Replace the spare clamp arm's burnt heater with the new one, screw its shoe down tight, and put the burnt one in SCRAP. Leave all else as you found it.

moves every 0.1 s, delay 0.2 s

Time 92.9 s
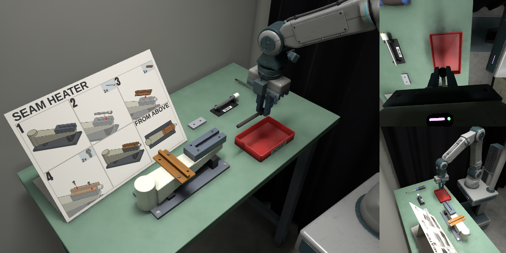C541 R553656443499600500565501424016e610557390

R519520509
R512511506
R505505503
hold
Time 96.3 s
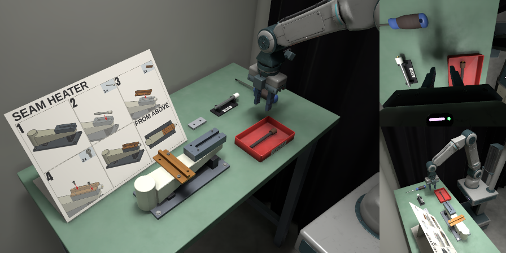C541 R556666464500600500564500423035e600563405

R475504543500499501500
R479505537
R485506527
R491505516
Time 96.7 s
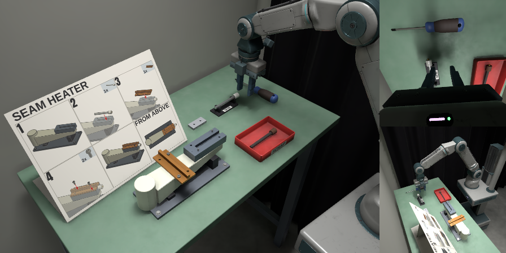C541 R544666486501600500566499425035e590574420

R496502506
hold
hold
R501500500
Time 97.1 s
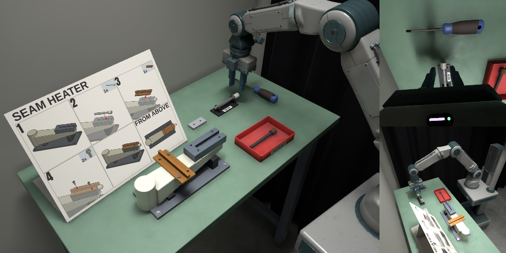C541 R539668494500600500566500425035e586581426

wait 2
R500500500
hold
R500501500
R500506499
R501512499500499500495
R501518499
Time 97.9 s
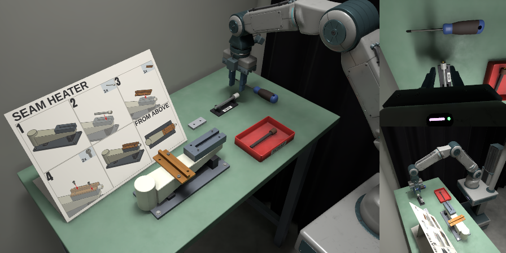C541 R539668494500600500566500425035e586580426

R501521500501500499500
R501518500
R500511500500500500500
hold
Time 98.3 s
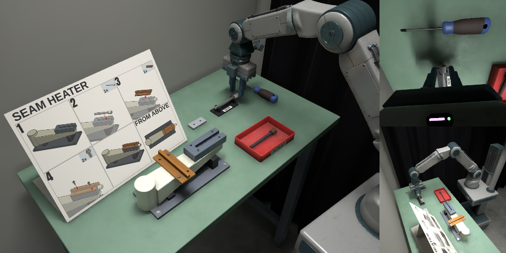C541 R540675494500600500567500426030e585582427

R500501500
R500500500500500500469
hold
hold
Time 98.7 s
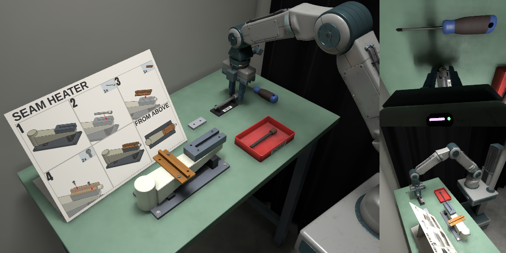C541 R540678494500600500567500426030e584583428

hold
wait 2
R500497500
R500492500
R500485500
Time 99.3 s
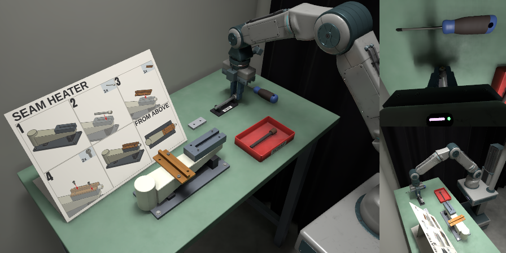C541 R540678494501600500567500426016e584583428

R500479498
R498475490
R495473481
R492475469
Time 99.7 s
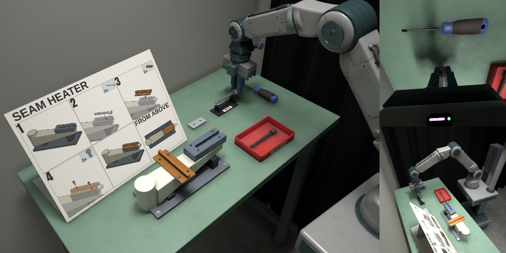C541 R540671493500600501567500425016e585581426

R490477460
R489479456
R488480455
R488482454
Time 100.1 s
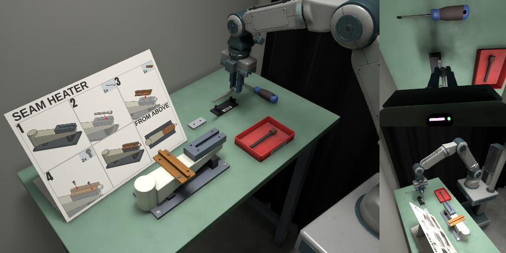C541 R536661479500600501567500425016e588574417

R489484452
R489489450
R487494450
R486497450
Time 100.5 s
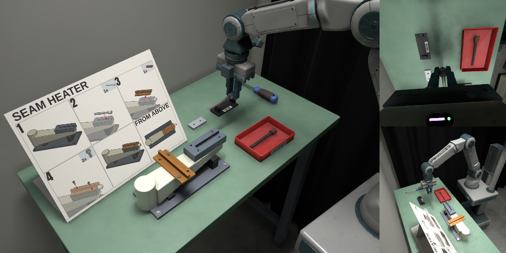C541 R531654460500600501567500426016e591567405

R487499451
R489501455
R490504462
R493506474
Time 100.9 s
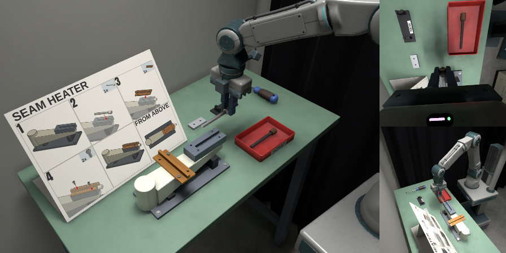C541 R525653438500600501567500426016e594563395

R497506485
R499503494
hold
hold
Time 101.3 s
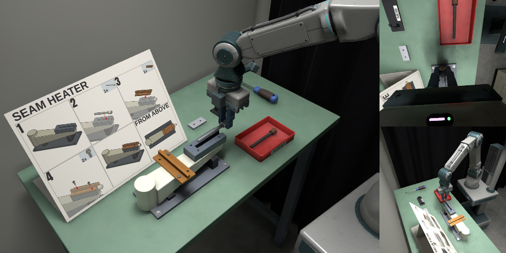C541 R523655429501600501567500426016e595562392

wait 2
R500503500500501501500
R499506500
R499509500
R499510500500501500500
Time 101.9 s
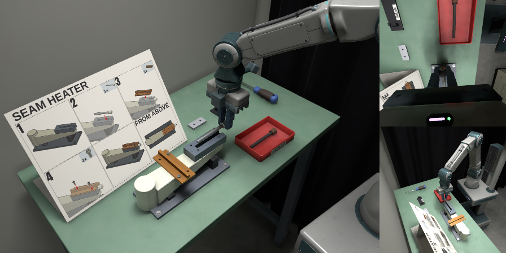C541 R523656428500600500566500425016e594562392

R500510499
R500508500
R499505500
R498503499
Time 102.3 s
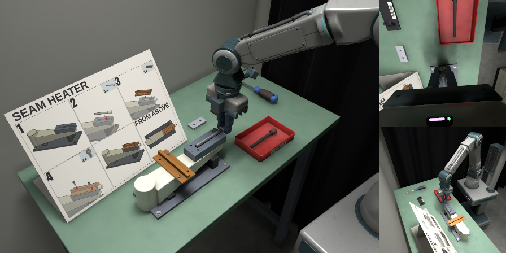C541 R523660428500600500565500424016e593563392

hold
R498501499
hold
R499501500500500500515
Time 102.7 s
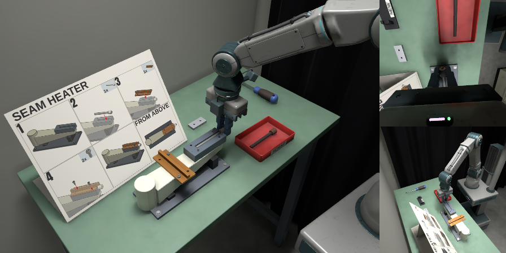C541 R522661428500600500566501425016e592563392

R499501500500500500512
hold
hold
hold
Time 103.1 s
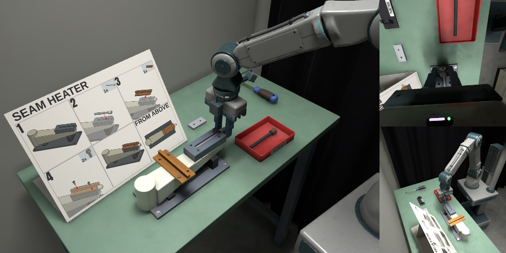C541 R522661428500600500566500425028e592563393

hold
R501497501
R502493501
R502486502
R501479502500498500506
R495478497500491500500
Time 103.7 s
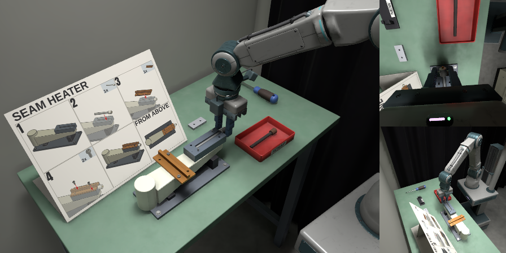C541 R522660428500600500566500425028e593563392

R487482488500481500500
R475488478500467500500
R466493469500456500500
R463496466500450500500
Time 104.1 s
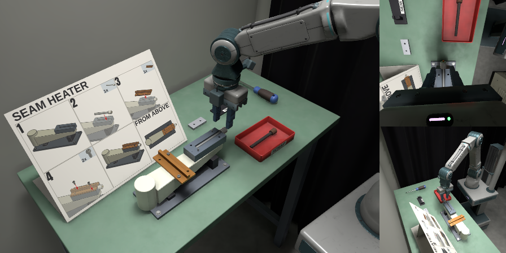C541 R520652427500600501575501434034e594562391

R464497467500449500500
R464498467500449500500
R464500467500450500500
R466503469500456500500
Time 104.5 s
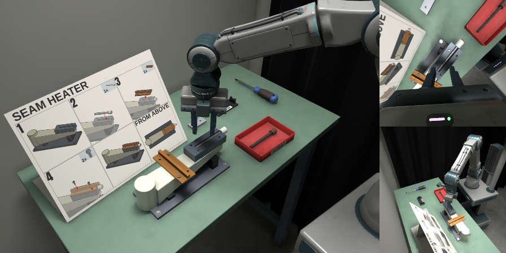C541 R505649413500600500600500498034e587565392

R471505474500464500500
R479506482500478500500
R488505489500490501500
R495503496500496501500
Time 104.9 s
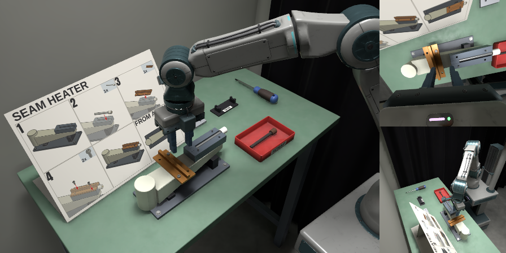C541 R491650401500600500581500559034e576572393

hold
hold
hold
hold
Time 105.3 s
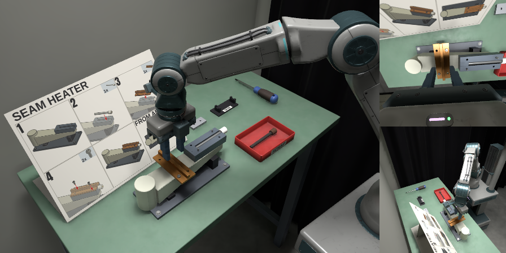C541 R488652398499600500575500567034e573573392

R500506500
R499512501499500500488
R498519501
R498522501
R499518500
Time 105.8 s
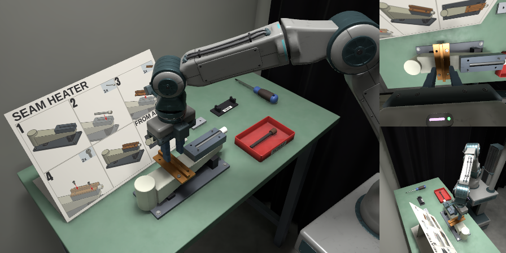C541 R487654398499600500575501566022e573574393

R500511500
R500505501
hold
hold
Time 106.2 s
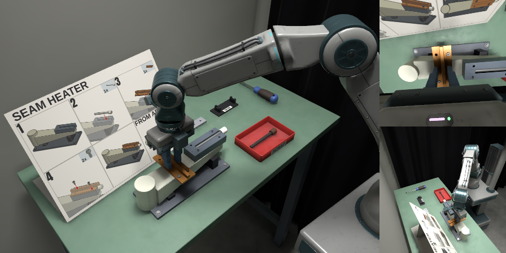C541 R487661398499600500575501566022e571576394

R500499500500500500478
hold
hold
hold
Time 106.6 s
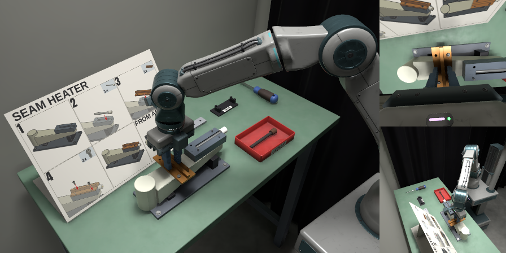C541 R487662398499600500575501566010e570576394

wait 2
R501497500
R501492500500501500500
R501482501500506500500
R503474504500512500500
R510472509500525500500
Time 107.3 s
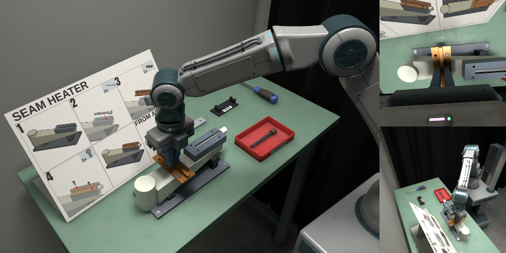C541 R487661398500600500575501566008e571576394

R517477515500538500500
R523484519500548500500
R525491521500553500500
R527495522500556500500
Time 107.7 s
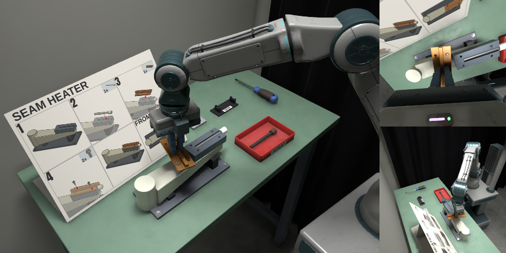C541 R491651402499600500593501536008e576572392

R528499522500555499500
R526502521500548499500
R522505518500539500500
R515505511500526500500
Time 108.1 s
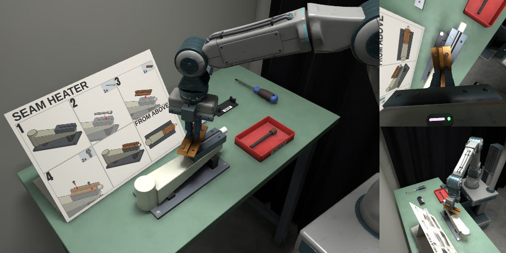C541 R502649411500600500591500458008e583567389

R508504505501513500500
hold
R500500500500501500500
hold
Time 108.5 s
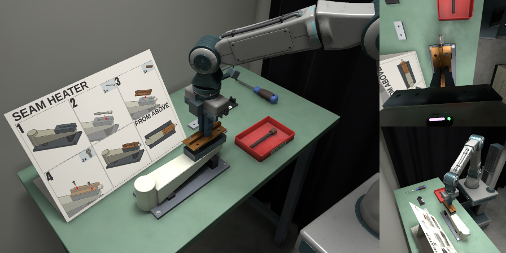C541 R508651416500600500567500425008e587565388

hold
hold
R501501500500499500500
R501504500
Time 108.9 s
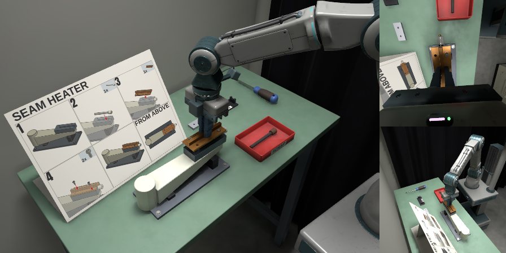C541 R508652416500600500566500425008e587565388

R501504499500499500500
R500502499
R500500500
R500500501
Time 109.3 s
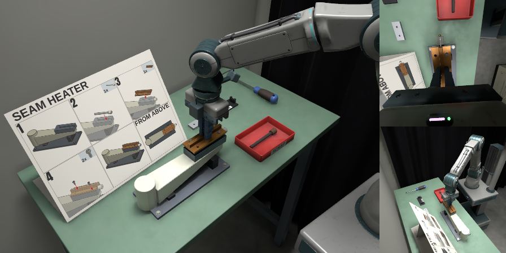C541 R508654416500600500567500426008e586565389

R501500501
R502500501
hold
R502500500
R501499498
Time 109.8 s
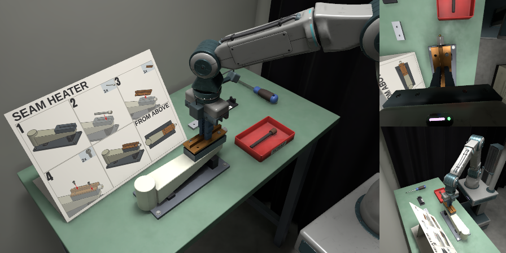C541 R509654416500600500567500426008e586565389

R500499498
R500500499
R500501500
R500501500
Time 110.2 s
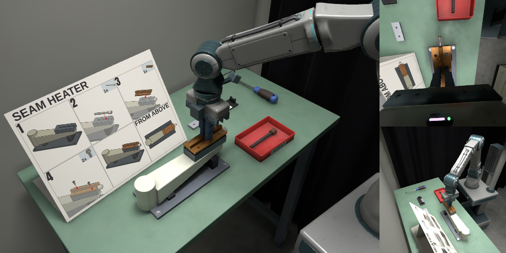C541 R509654416500600501566501425008e587565388

R500500500
R500497500
R500495500
R500495500
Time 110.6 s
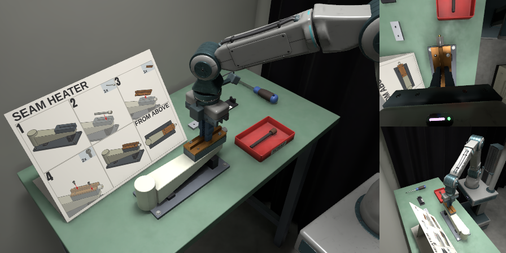C541 R509655416500600500567500426008e586565389

hold
R500497500
R500498500
R500502500
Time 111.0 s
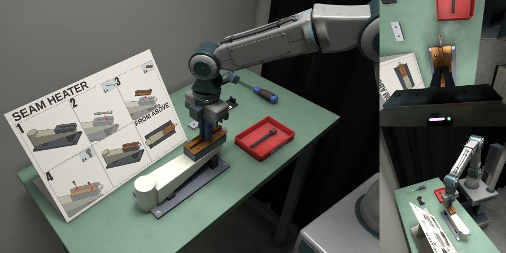C541 R509655416501600501567500426008e586565389

R500503500
R501502500
R501501500
R501501500
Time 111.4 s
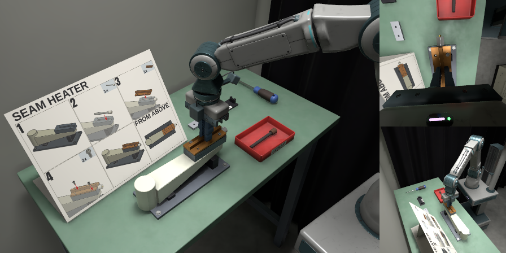C541 R509655416500600500567500426008e586565389

hold
hold
R500501500500500500521
hold
R500501500
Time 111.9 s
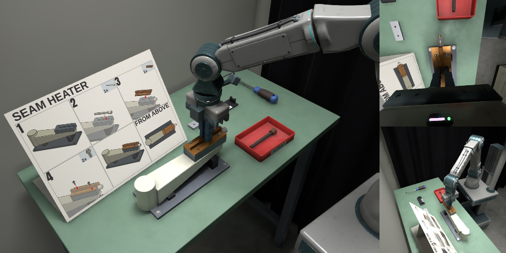C541 R509656416500600500567501426008e586565389

hold
R500498500
R500495500
R501490500
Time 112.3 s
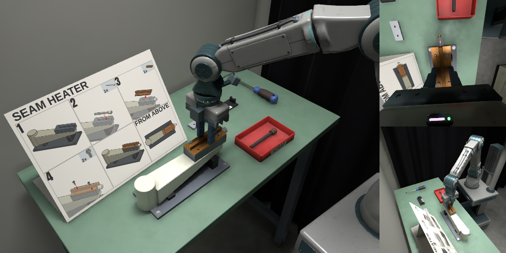C541 R509656416500600500567501426029e586565389

R501485500
R504482504500497500522
R509483512501493500500
R517487524501487501500
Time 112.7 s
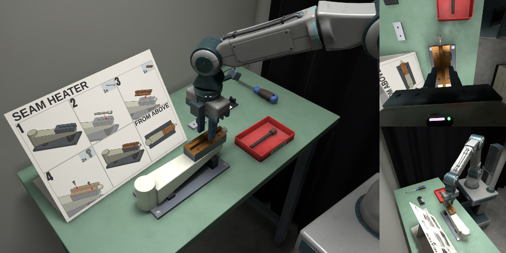C541 R509651416499600500567501426029e587565388

R525493534502481501500
R530497541502478501500
R532499544503476501500
R532499546503475501500
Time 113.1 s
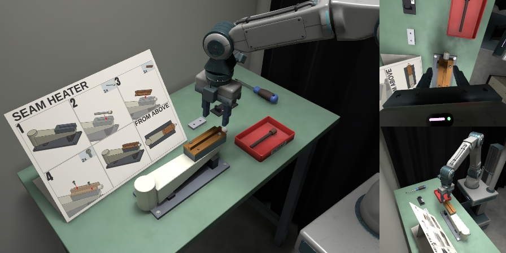C541 R517647427498600502582503442051e593562390

R532498545503475500500
R532499544503476500500
R533500542503476500500
R533502542504476500500
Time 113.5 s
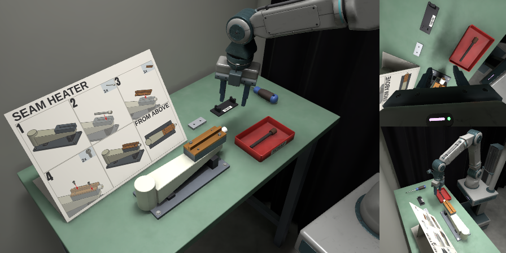C541 R531646446496600505597506475051e600561394

R531507541504477500500
R530512541503478500500
R530516542503478500500
R530517543504477499500
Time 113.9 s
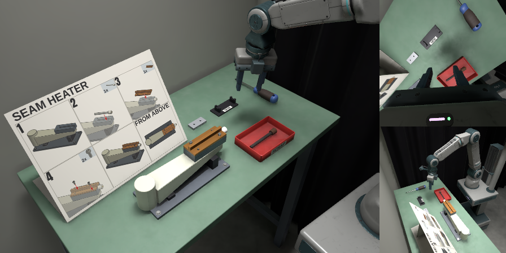C541 R544648464493599508599507509051e604560398

R530517542505478499500
R529516540505479499500
R528517539504480499500
R525519535503482499500
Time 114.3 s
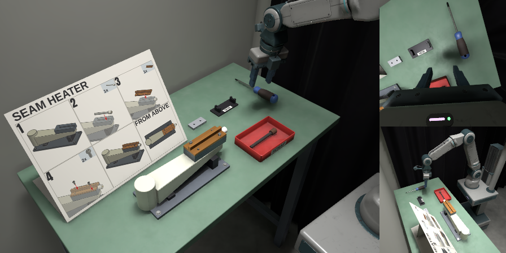C541 R557655482491599511591504541051e605562406

R521523528503486500500
R515521519503490500500
R509516511502494500500
R504509505
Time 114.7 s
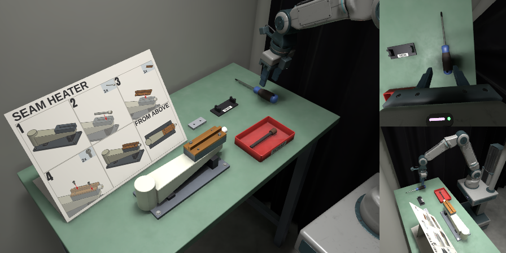C541 R567664496488599512579502561051e607566416

R502504502
hold
R500500500
hold
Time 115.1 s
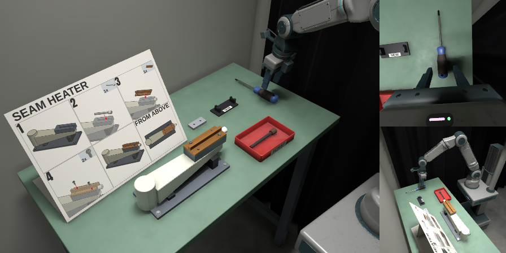C541 R569668498488598513577501564051e607568419

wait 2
R500505499
R500510499500501499494
R500518498
R501523497500501500500
